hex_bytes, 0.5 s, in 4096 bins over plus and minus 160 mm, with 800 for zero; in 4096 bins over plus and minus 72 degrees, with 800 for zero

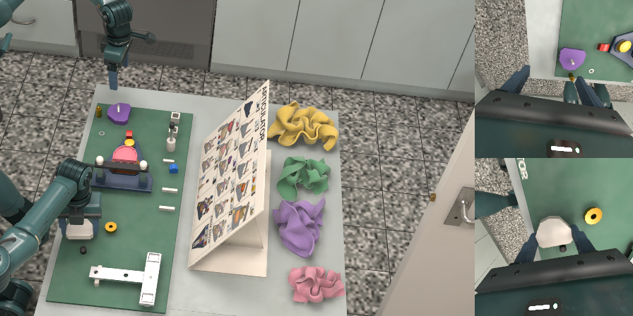R -232 1507 1069, 0 100 0, 100 0 7, 64. L -184 1421 1538, 0 100 0, -20 0 -98, 90. Base. Camera 1543, 8 75 66, 99 -10 0

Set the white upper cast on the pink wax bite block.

8007FE74480080080083B8008008008008008002FB800800800
